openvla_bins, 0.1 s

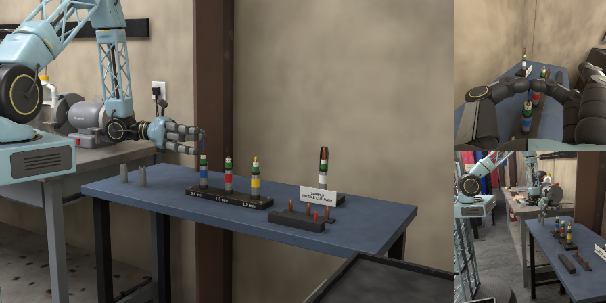R -75 -47 1493, 97 10 -24, -25 18 -95, 0, tips 0 -14 157, 30 96 176, 0 9 159, -30 95 177. Camera 449, 0 -98 -20

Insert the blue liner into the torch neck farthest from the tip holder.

128 128 128 128 128 128 0 128 128 128 128 128 128 128 128 128 128 128 128
